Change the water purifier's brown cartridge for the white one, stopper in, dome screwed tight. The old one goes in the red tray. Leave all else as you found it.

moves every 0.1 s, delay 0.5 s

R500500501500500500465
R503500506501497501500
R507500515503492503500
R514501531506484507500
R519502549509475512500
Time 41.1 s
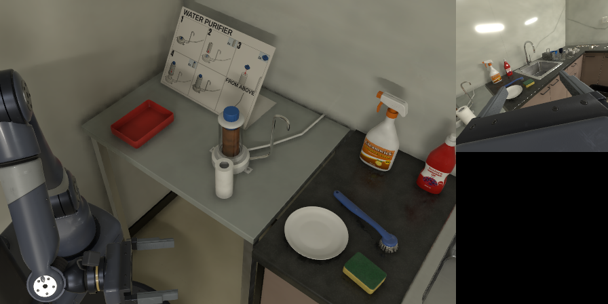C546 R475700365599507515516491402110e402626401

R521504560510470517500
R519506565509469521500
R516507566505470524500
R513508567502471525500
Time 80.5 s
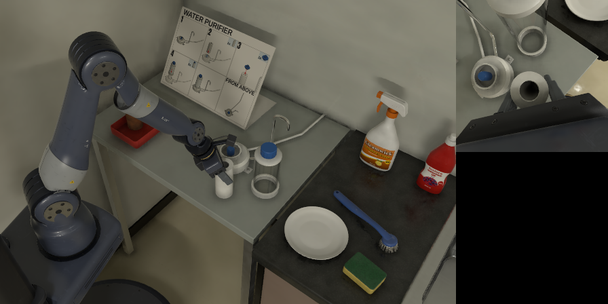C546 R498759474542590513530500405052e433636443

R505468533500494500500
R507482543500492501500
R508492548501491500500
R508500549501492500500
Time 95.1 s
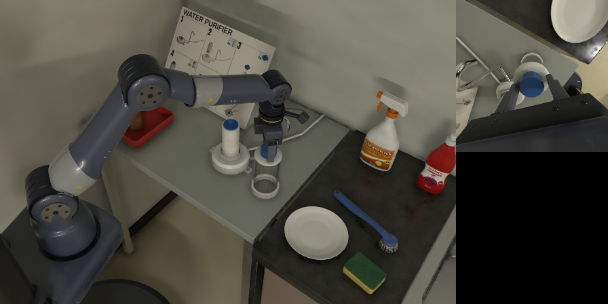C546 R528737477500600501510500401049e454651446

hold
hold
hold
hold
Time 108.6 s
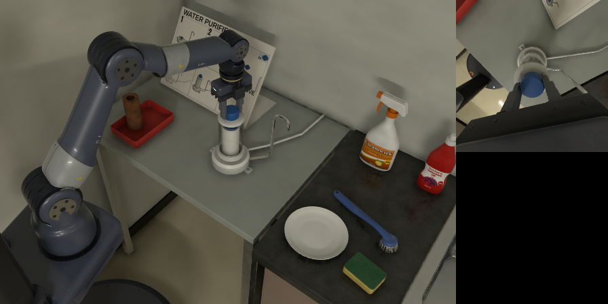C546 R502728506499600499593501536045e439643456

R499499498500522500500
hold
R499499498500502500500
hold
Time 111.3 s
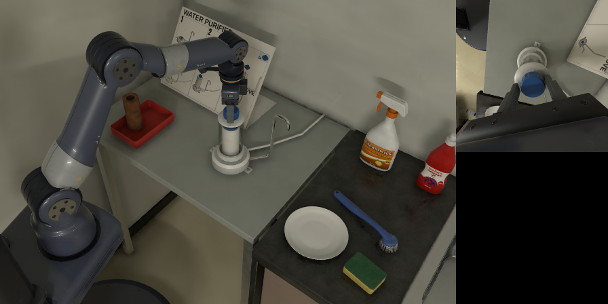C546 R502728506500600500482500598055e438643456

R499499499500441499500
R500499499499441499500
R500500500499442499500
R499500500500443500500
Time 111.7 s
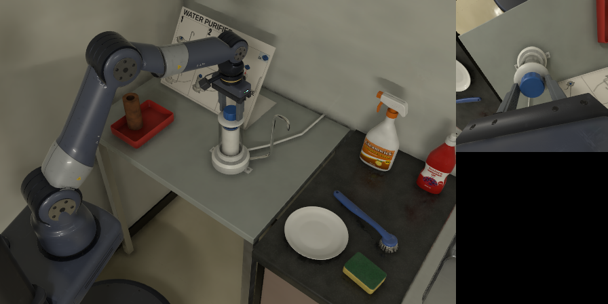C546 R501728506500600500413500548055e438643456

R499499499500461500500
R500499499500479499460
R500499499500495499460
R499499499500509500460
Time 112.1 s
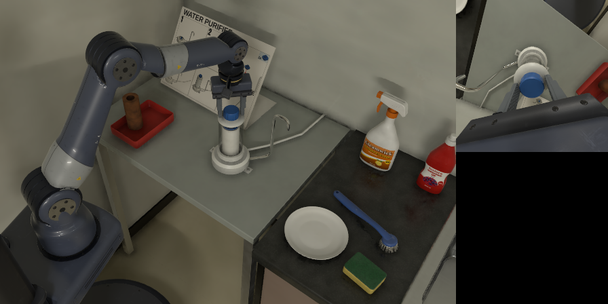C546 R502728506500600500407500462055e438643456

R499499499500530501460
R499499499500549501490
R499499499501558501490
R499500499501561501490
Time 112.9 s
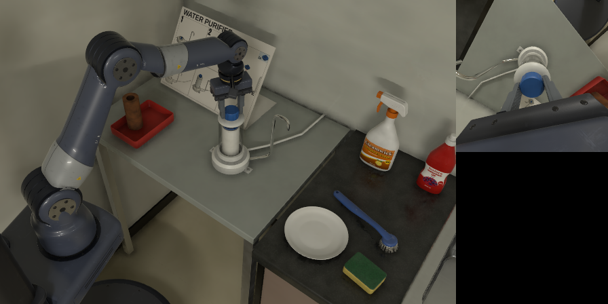C546 R502728506501600500400501498045e438643456

R499499499502559501500
R499499499502559501500
R499499499503560501500
R499499499503560501500
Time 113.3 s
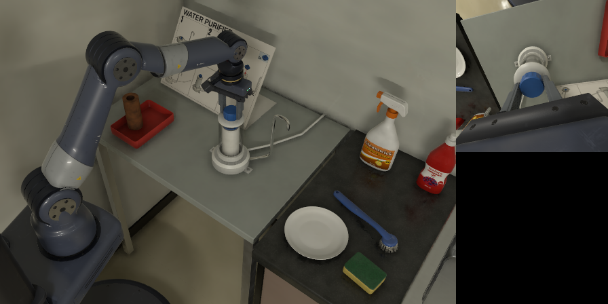C546 R502728506501600499428502570045e438643456

R499499499503560500500
R499499499503560500500
R499499498503559499500
R499499498503561499500
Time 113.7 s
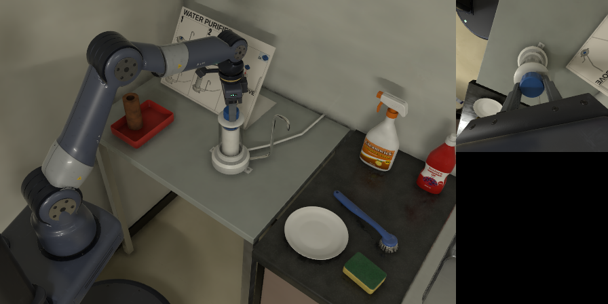C546 R502728506500600498519502598045e438644456

R499499498502560499500
R499499498502559499500
R499499498501559499500
R499499498501557499500
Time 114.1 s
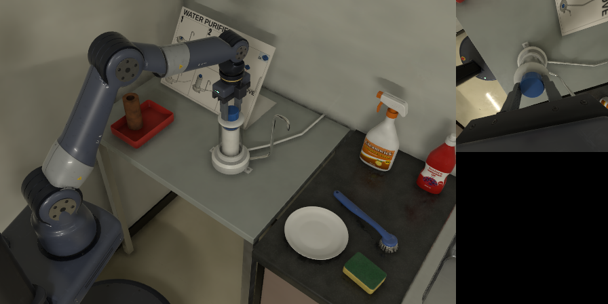C546 R502728506499600498583502556045e439644456

R499499498501539499500
R499499498500521499500
R499499498500509499500
hold
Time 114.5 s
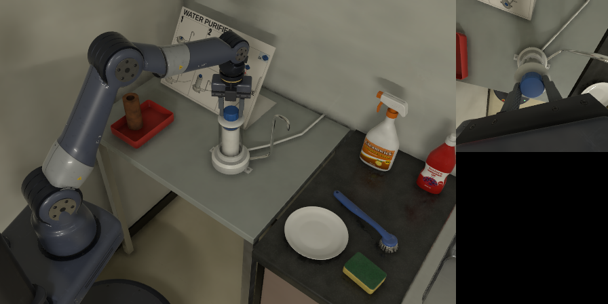C546 R502728506499600500595501470045e439643456

hold
R499499499500500500500
hold
hold
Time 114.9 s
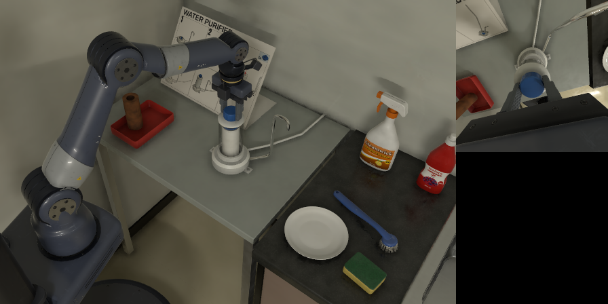C546 R502728506499600500576500435045e439643456

hold
R499499499500500500500
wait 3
R499499499500499500514
R499499499500495500510
R499499498500488499500
R499499498500470499500
R499499499500451500500
R499500500500442500500
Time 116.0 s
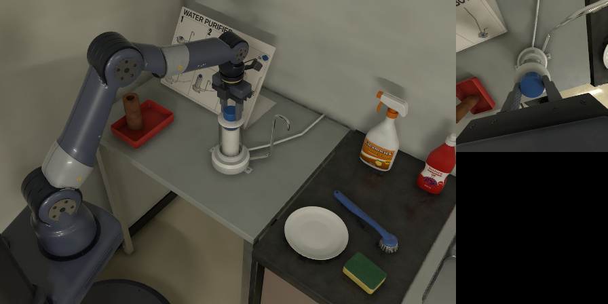C546 R502728506499600500576500436050e439643456

R500500499500441499500
R500499499499440499500
R500499499499441499500
R499500500500440500500
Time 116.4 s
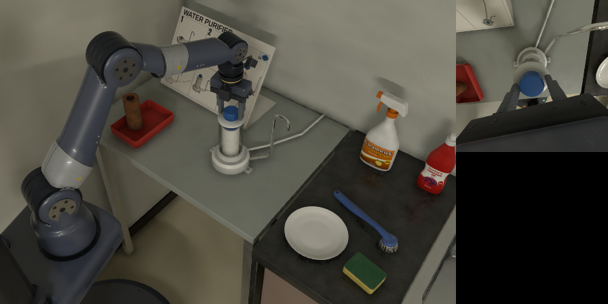C546 R501728506500600500596500473055e438643456

R499499499500441500500
R499499499499440499500
R499499499499441499500
R500500500500441500500
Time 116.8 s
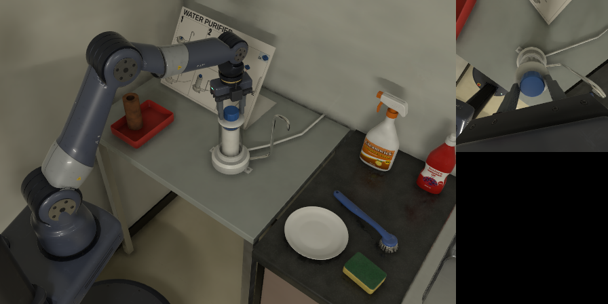C546 R502728506500600500581500558055e438643456

R500500499500442500500
R500500499499440499500
R499499499499441499500
R499499500500440500500
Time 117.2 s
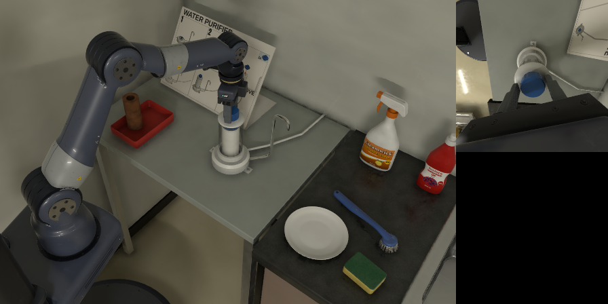C546 R501728506500600500505500600055e438643456

R499499499500440500500
R500499499499440499500
R500499499499440499500
R499500500500441499500
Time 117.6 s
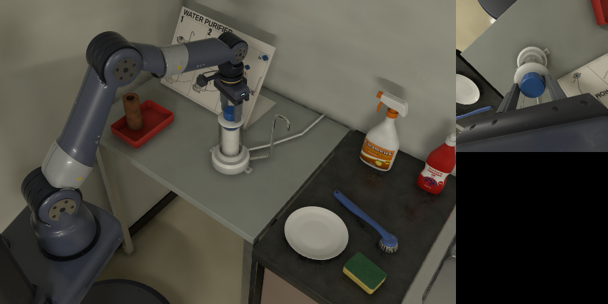C546 R501728506500600500419500559055e438643456

R499500499500445500500
R500499499500462500500
R500499500500480499460
R499499500500495499460
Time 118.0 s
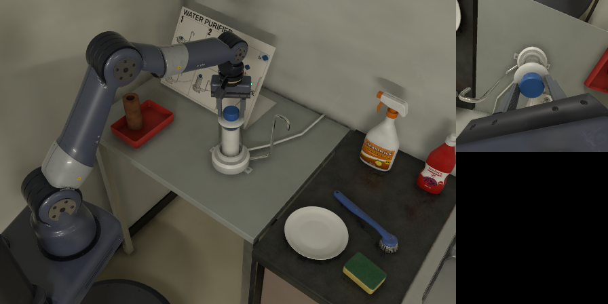C546 R501728506500600500401500484055e438643456

R499499499500508500460
R499499498500529501460
R499499498500547501490
R499499498500556501490
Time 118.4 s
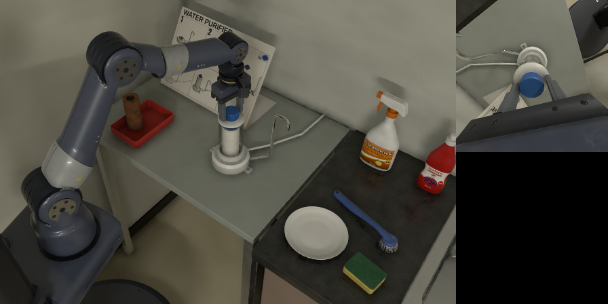C546 R502728506500600500427500431054e438643456

R499499498501558501490
R499499498501557501500
R499499498501557501500
R499499498501557501500
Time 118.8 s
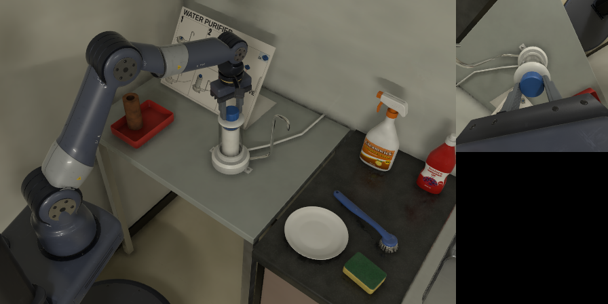C546 R502728506501600500407501463045e438643456

R499500498502557501500
R498500498502559501500
R498500498502558501500
R498500498502557501500
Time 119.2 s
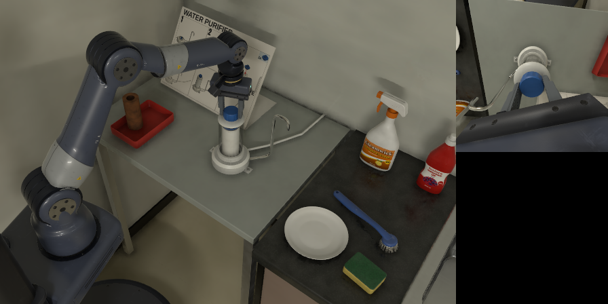C546 R502728506501600499411501546045e438643456

R498500499503558501500
R498500499503559501500
R499499499503557501500
R499499499503551500500
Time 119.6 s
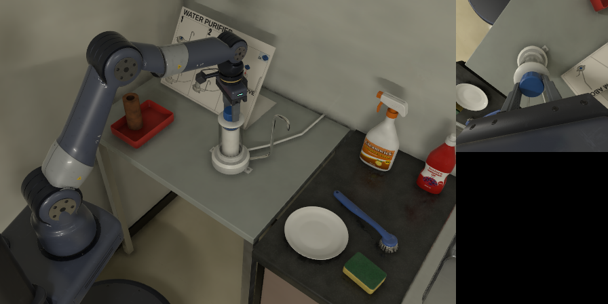C546 R502728506501600498476502597045e438643456

R499499499503547500500
R499499499502540500500
R499499499502534499500
R499499499502528499500
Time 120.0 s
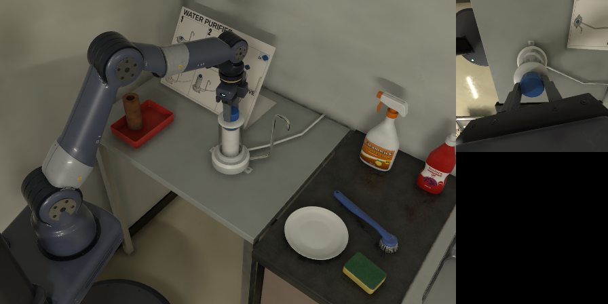C546 R502729506500600498557502582045e439644456

R499499499502523499500
R499499499502519499500
R499499499501516499500
R499499499501509499500
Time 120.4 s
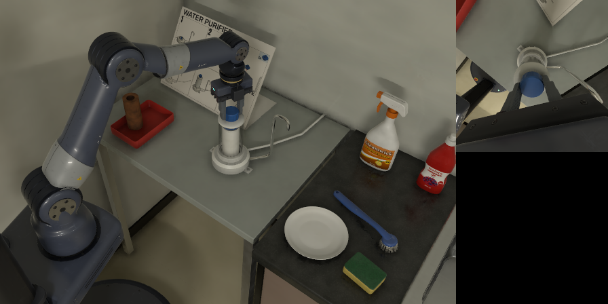C546 R502729506499600499595502531045e439644456

hold
hold
R499499499501509499500
R499499499501516499500
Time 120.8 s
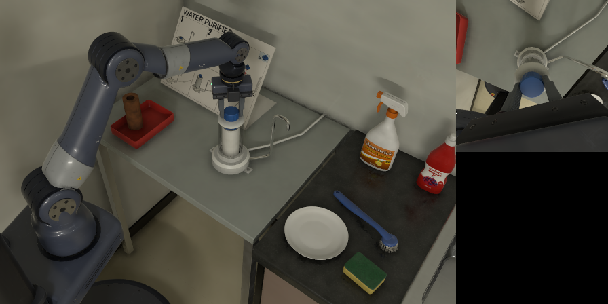C546 R502729506499600499600501508045e439644456

R499499499501516499500
R499499499501514499500
hold
R499499499500504499500
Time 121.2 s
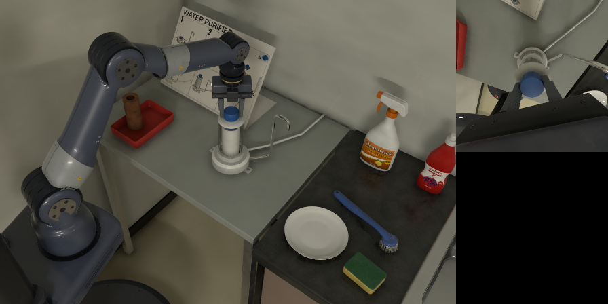C546 R502729506499600499600501501045e439644456

hold
hold
R499499499500507499500
R499499499500512499500
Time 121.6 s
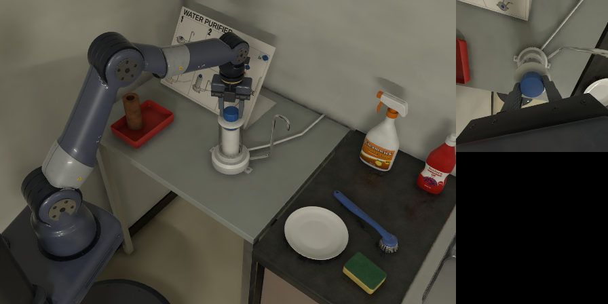C546 R502729506499600500599501484045e439644456

R499499499500509499500
hold
hold
R499499499500507499500
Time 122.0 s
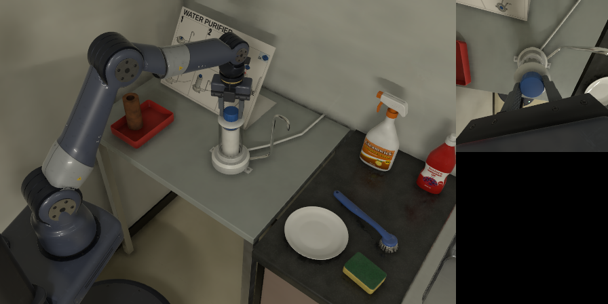C546 R502729506499600500598501480045e439644456

R499499499500512499500
R499499499500509499500
hold
hold
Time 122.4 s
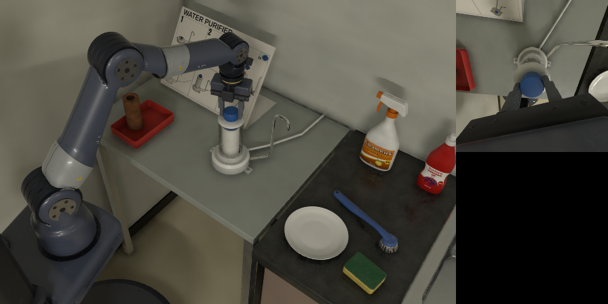C546 R502729506499600500596501473045e439644456

R499499499500503500535
R499498499
hold
R500497499
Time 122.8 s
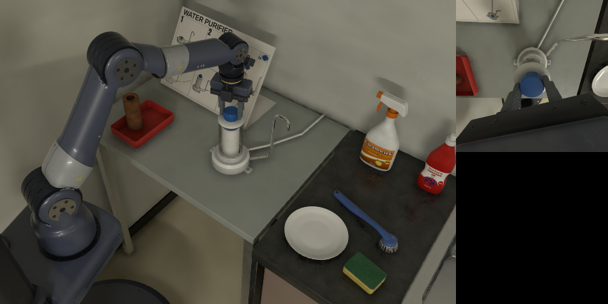C546 R502729506500600500594500465045e439643456

R500492499
R499484499
R498472498501500498500
R496462497502500497500
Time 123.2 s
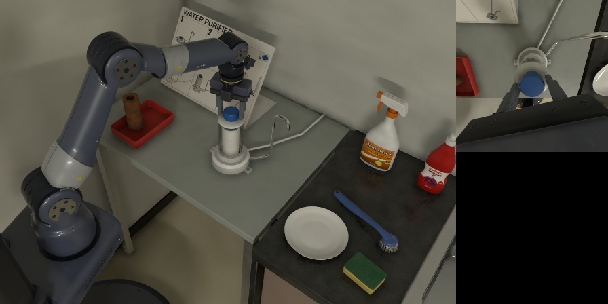C546 R501728506500600500593500463065e438643456

R490462493505500493500
R485470489508500489500
R483477486510500487500
R484482486510500488500
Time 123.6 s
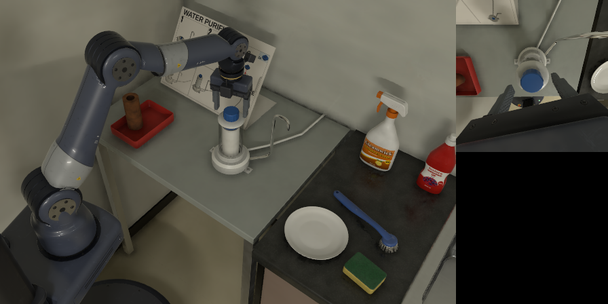C546 R501722506501600501593500462080e437641454

R487488489509500490500
R489491492507500492500
R493495495504500495500
R498498498
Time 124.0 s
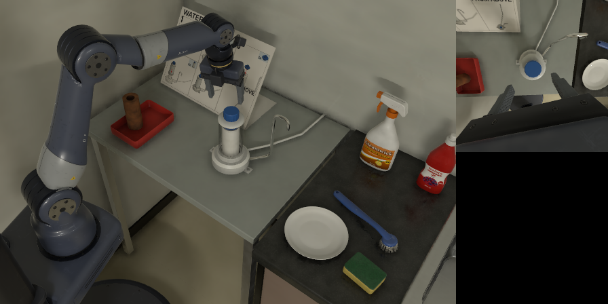C546 R495707501517598513592489462080e423631443

hold
hold
hold
hold
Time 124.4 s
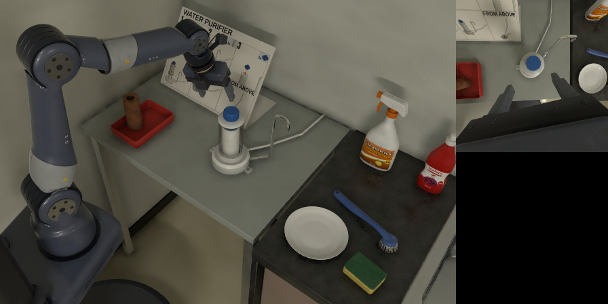C546 R491704498526594522590484460080e412627434

R500500500
hold
R500500500
hold
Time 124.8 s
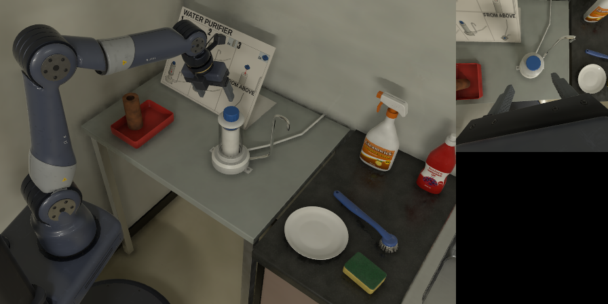C546 R492704498526594522590484461080e412627434

hold
hold
hold
hold
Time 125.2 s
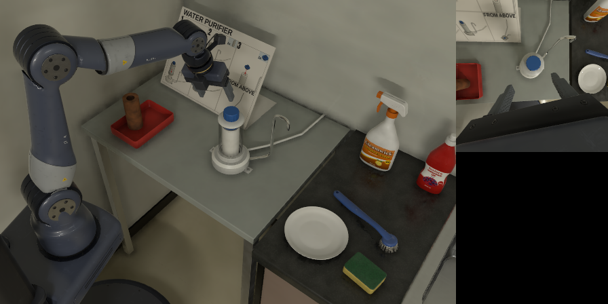C546 R492705498526594522590484461080e412627435

hold
hold
hold
hold
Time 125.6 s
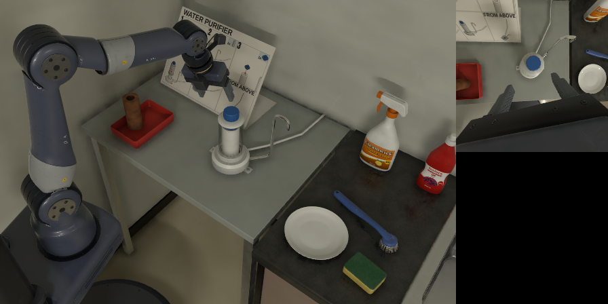C546 R492705498526594522590484461080e412627435

done
